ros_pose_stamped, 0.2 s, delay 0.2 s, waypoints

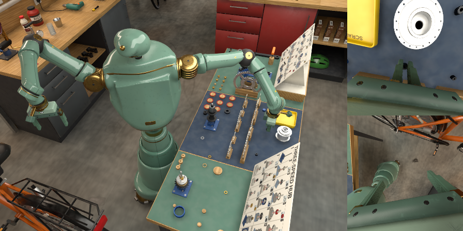R 306 -419 1269, 0 0 -100, 0 -100 0, 110. L 218 679 895, 0 0 -100, 87 -49 0, 12. Base. Camera 1167 89 2143, -68 3 -73, 13 99 -8
right_pose: {position: {x: 0.3056, y: -0.4192, z: 1.2691}, orientation: {x: 1.000, y: 0.002, z: 0.002, w: 0.000}}
right_gripper: {position: 0.1100}
left_pose: {position: {x: 0.2180, y: 0.6788, z: 0.8951}, orientation: {x: -0.864, y: -0.504, z: 0.001, w: 0.001}}
left_gripper: {position: 0.0121}
base: {forward: 0.0000, left: 0.0000, turn_left: 0.000}

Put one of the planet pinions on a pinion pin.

right_pose: {position: {x: 0.3064, y: -0.4196, z: 1.2683}, orientation: {x: 1.000, y: 0.002, z: 0.000, w: 0.000}}
left_pose: {position: {x: 0.2266, y: 0.6676, z: 0.9151}, orientation: {x: -0.865, y: -0.501, z: 0.001, w: 0.003}}
left_gripper: {position: 0.0072}
base: {forward: 0.0001, left: 0.0000, turn_left: -0.001}
